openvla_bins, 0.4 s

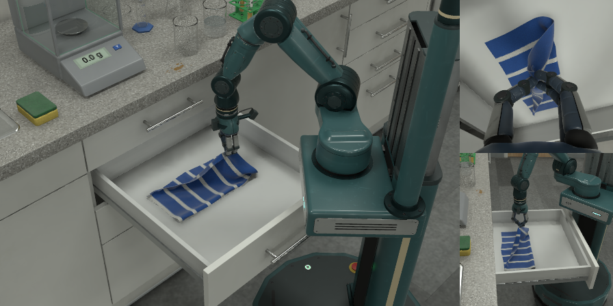R -5 -7 1787, 2 79 61, 43 55 -72, 0, tips 0 -5 119, 10 5 121, -10 5 122. Camera 1853, 0 -77 -64

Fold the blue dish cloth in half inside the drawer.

123 126 159 128 94 100 1 128 129 128 128 128 128 128 128 128
